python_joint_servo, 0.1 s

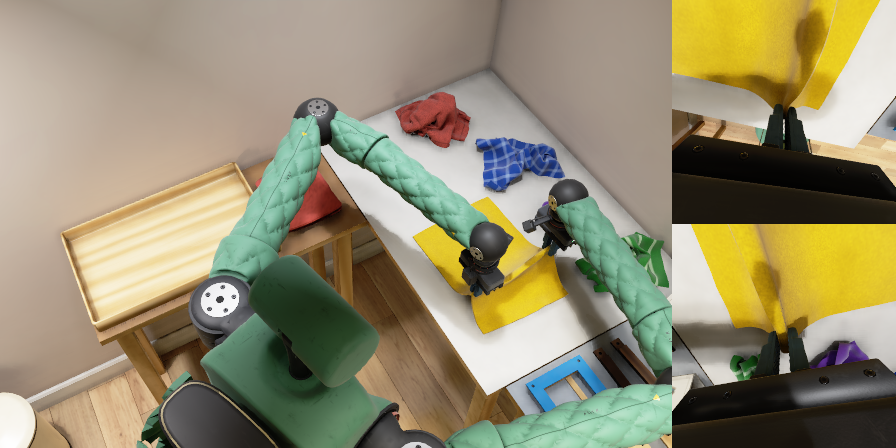R joints 88 36 -90 97 88 -89 -101, 814 -116 92, -1 -1 -100, 31 95 -1, 13. L joints 92 27 -97 119 -91 84 -105, 595 -47 93, 0 0 -100, -31 -95 0, 5. Torso joints 592. Base. Camera -242 -414 1620, 41 41 -82, 67 -74 -4
right.servo_j([1.531, 0.629, -1.578, 1.691, 1.527, -1.548, -1.764])
right.gripper.move(0.013)
left.servo_j([1.613, 0.466, -1.686, 2.084, -1.594, 1.465, -1.835])
left.gripper.move(0.005)
torso.move(0.592)
base.move(0.000, 0.000, 0.000)

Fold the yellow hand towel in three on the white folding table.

right.servo_j([1.552, 0.594, -1.559, 1.667, 1.547, -1.576, -1.754])
right.gripper.move(0.007)
left.servo_j([1.640, 0.507, -1.661, 2.097, -1.554, 1.490, -1.865])
left.gripper.move(0.003)
